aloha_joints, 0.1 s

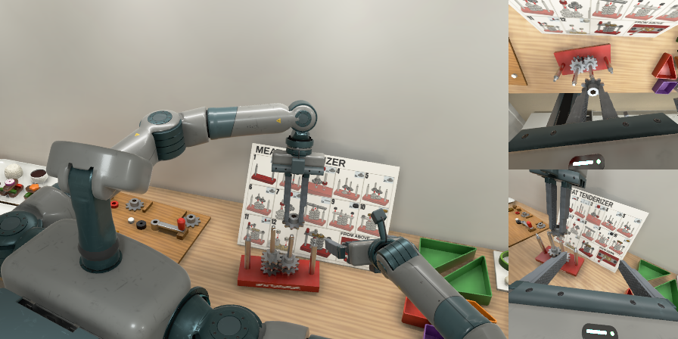R joints 94 77 -99 128 -113 31 -156, 608 -273 228, 65 53 -54, 63 -78 0, 128. L joints 95 0 -86 58 -68 98 -95, 626 -97 220, -31 -14 -94, 41 -91 0, 25. Torso joints 736. Base. Camera -460 -565 1169, 73 39 -57, 49 -87 2
[1.661, 0.004, -1.510, 1.012, -1.179, 1.708, -1.662, 0.20, 1.649, 1.338, -1.722, 2.236, -1.965, 0.545, -2.714, 1.00, 0.736, 0.000, 0.000, 0.000]

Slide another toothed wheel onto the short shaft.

[1.633, 0.008, -1.521, 1.024, -1.197, 1.682, -1.665, 0.00, 1.649, 1.339, -1.722, 2.236, -1.965, 0.544, -2.714, 1.00, 0.736, 0.000, 0.000, 0.000]
